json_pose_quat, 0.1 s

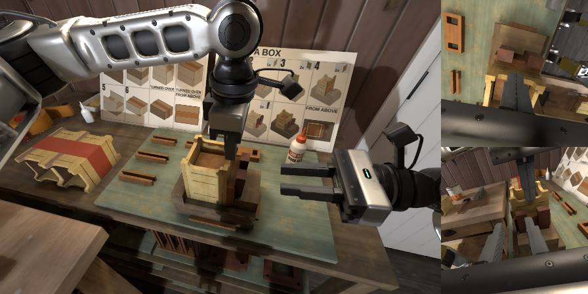R 344 -42 174, 0 98 -18, 100 0 1, 33. L 383 65 176, 1 -1 -100, -100 -1 -1, 0. Base. Head 14 42. Camera 122 20 429, 72 18 -67, 24 -97 0
{"right": {"position": [0.344, -0.042, 0.174], "rotation": [0.451, -0.541, -0.546, -0.454], "gripper": 0.033}, "left": {"position": [0.383, 0.065, 0.176], "rotation": [0.000, 0.710, -0.704, 0.006], "gripper": 0.000}, "base": [0.000, 0.000, 0.000], "head": [0.244, 0.733]}

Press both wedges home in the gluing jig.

{"right": {"position": [0.344, -0.042, 0.175], "rotation": [0.451, -0.540, -0.547, -0.454]}, "left": {"position": [0.384, 0.066, 0.174], "rotation": [-0.001, 0.710, -0.704, 0.007]}}
